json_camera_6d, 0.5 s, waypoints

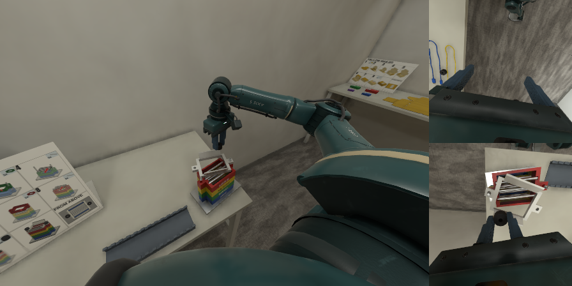R 17 4 551, 0 76 65, -68 47 -56, 28. L -442 425 38, 0 77 64, 53 55 -65, 110. Base. Head -32 40. Camera 577, 0 -77 -64
{"right": {"position": [0.017, 0.004, 0.551], "rotation": [0.733, 0.439, -0.519, -0.680, 0.473, -0.560], "gripper": 0.028}, "left": {"position": [-0.442, 0.425, 0.038], "rotation": [0.847, -0.341, 0.407, 0.531, 0.546, -0.648], "gripper": 0.110}, "base": [0.000, 0.000, 0.000], "head": [-0.564, 0.698]}

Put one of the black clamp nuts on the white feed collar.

{"right": {"position": [0.032, 0.024, 0.566], "rotation": [0.717, 0.450, -0.532, -0.697, 0.463, -0.548], "gripper": 0.023}, "left": {"position": [-0.442, 0.425, 0.038], "rotation": [0.847, -0.341, 0.407, 0.531, 0.546, -0.648], "gripper": 0.110}, "base": [0.000, 0.000, 0.000], "head": [-0.564, 0.698]}
